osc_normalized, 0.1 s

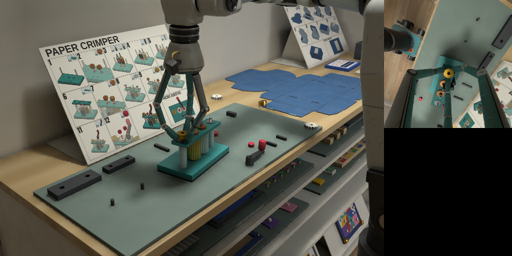R 434 107 108, 1 2 -100, 100 -3 1, 20, tips 0 -15 198, 16 8 199, -14 8 199. Base. Camera -152 692 485, 63 -66 -40, -72 -69 -1

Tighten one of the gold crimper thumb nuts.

[0.000, 0.000, -0.006, 0.001, -0.001, 0.040, 0.94, 0.000, -0.044, 0.013, 0.069, 0.031, 0.025, -0.069, 0.025, 0.019, 0.000, 0.000, 0.000]
